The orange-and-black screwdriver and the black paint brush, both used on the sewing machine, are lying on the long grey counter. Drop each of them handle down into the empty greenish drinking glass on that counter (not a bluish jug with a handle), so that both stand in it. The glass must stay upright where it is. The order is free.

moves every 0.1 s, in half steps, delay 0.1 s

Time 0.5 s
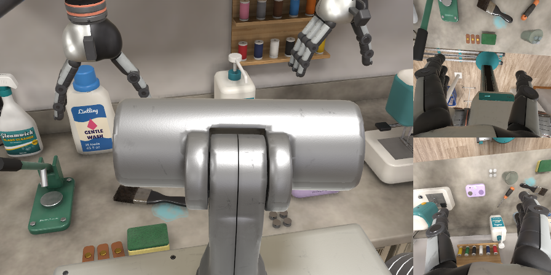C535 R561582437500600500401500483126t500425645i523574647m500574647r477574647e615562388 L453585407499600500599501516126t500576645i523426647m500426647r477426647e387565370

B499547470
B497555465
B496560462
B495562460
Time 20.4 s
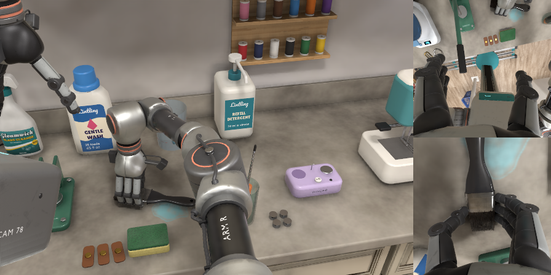C535 R451682451500600500482500402047t500466645i523531647m500531647r477530647e503613388 L423585405499600501599501488126t500576645i523426647m500426647r477426647e351565387

Ri500485496m500485496r500485496
Rt500531488i500482495m500482495r500482495
Rt500530489
R499496498
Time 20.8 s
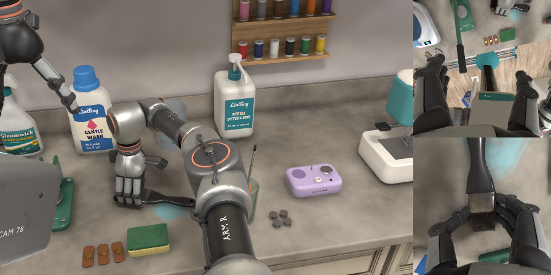C535 R451682451500600500482500402045t500468644i523531647m500531646r477530646e503613388 L423585405499600501599501489126t500576645i523426647m500426647r477426647e351565387

R499494498
R500486500
R500476500
R500462500
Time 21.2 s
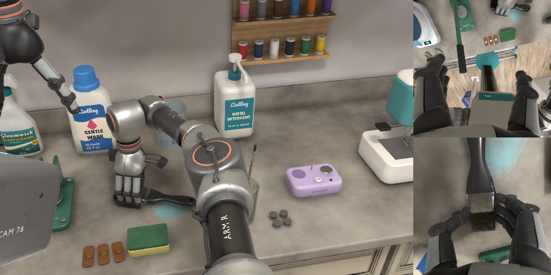C535 R451679451500600500482500402045t500468644i523531647m500531646r477530646e504611388 L423585405499600501599501488126t500576645i523426647m500426647r477426647e351565387

R500450500
R502446499
R502450499i500487497
R500460500
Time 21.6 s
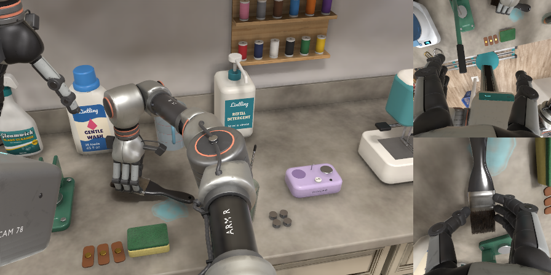C535 R451668451500600500482500402044t500469644i523527646m500530646r477530646e505605388 L423585405499600501599501488126t500576645i523426647m500426647r477426647e351565387

R500474500
R500488500
hold
hold
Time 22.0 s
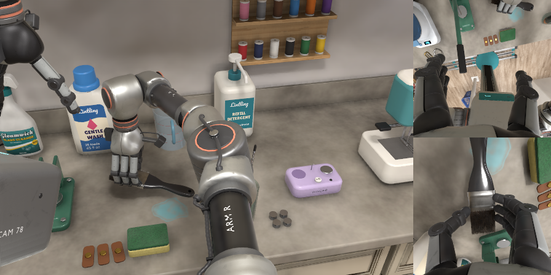C535 R451665451500600500482500402044t500469644i523527646m500530646r477530646e505604388 L423585405499600501599501489126t500576645i523426647m500426647r477426647e351565387

hold
R503482491501502504500
R509462482505504509500
R519440475507504515500
R529424467508504518500
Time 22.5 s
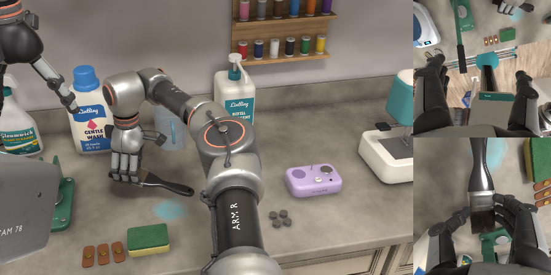C535 R452659448496600503480502402044t500469644i523527646m500530646r477530646e516599388 L423585405500600501599501489126t500576645i523426647m500426647r477426647e351565387

R540412462509506522500
R548410459511508526500
R558416460511508528500e623474458
R567420461510506530500e624482447
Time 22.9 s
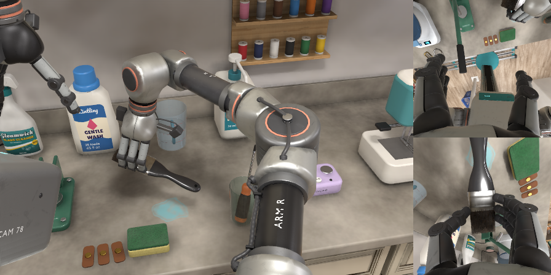C535 R461640440479597513474507404044t500469644i523527646m500530646r477530646e542591381 L423585405500600501599501489126t500576645i523426647m500426647r477426647e351565387

R578422462510506530500
R588426465512508530500
R593438468512508530500
R598448470512506530500
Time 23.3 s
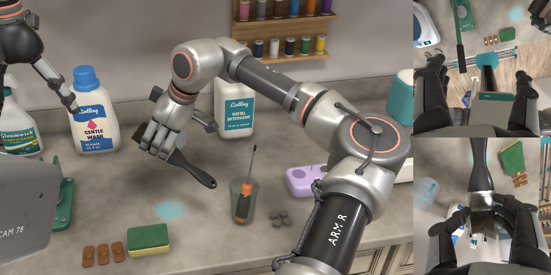C535 R478624433459588524467510406043t500469644i523527646m500530646r477530646e568592366 L423585405500600501599501489126t500576645i523426647m500426647r477426647e351565387

R603458475512508532500
R608464477513508534500
R609472479514508536500
R608476482516508537500
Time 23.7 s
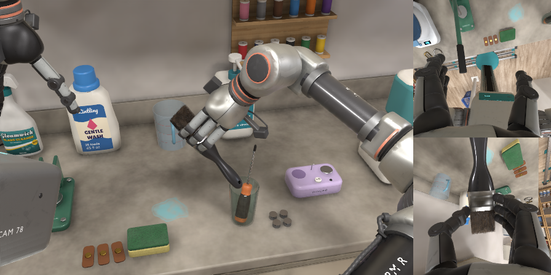C535 R501615427441572535459510409043t500469644i523527646m500530646r477530646e588602345 L423585405500600501599501489126t500576645i523426647m500426647r477426647e351565387

R602484484517510539500
R592492487517510541500
R575502490517510541500e534538409
R556510497517510539500
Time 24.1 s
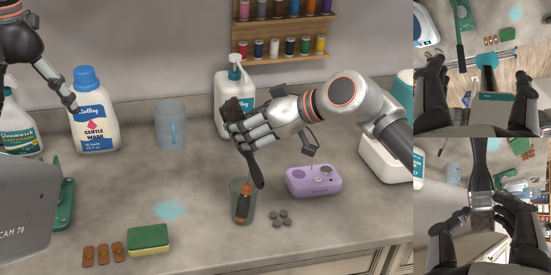C535 R522611424426547548449508414043t500469644i523527646m500530646r477530646e599612323 L423585405500600501599501489126t500576645i523426647m500426647r477426647e351565387

R534512500514508529500t500529490m500482496r500481495
R517510501509506520500
R507506502506504511500
R501504502
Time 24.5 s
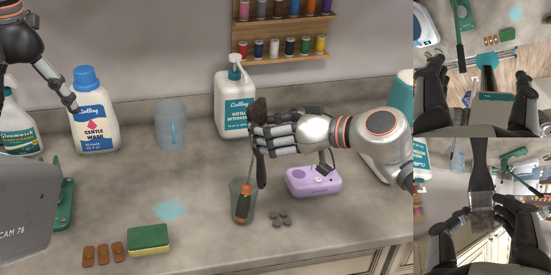C535 R529613424422528556443505418043t500469644i523527646m500530646r477530647e600616315 L423585405499600501599501489126t500576645i523426647m500426647r477426647e351565387

R498502501501500502500
hold
hold
R494508506
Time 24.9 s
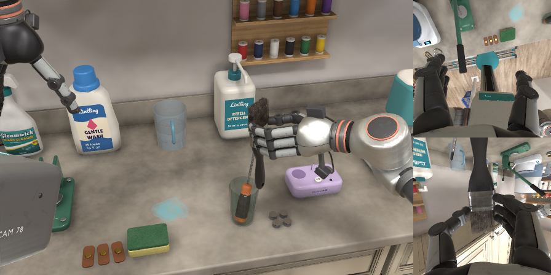C535 R529613424422526556443505418043t500469644i523527646m500530646r477530647e600617315 L423585405499600501599501489126t500576645i523426647m500426647r477426647e351565387

R489520512503498501500
R488536514
R489550512503500501500
R494560506
